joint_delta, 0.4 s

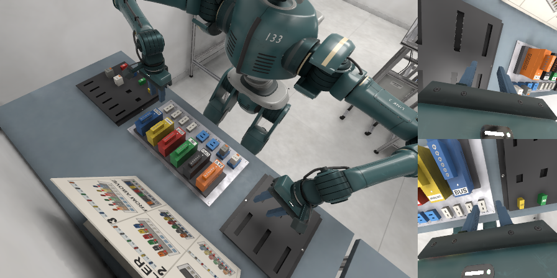R joints 98 54 -99 127 92 -85 72, 356 -188 79, 0 1 -100, 0 -100 -1, 37. L joints 88 86 -95 118 -84 61 -149, 408 329 62, 26 -33 -91, 0 -94 34, 46. Torso joints 378. Base. Camera 689 272 668, -46 -29 -84, -66 74 11

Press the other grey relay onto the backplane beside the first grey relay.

R495655497475486482322501 L497499497499497495500500 T504 B500500500
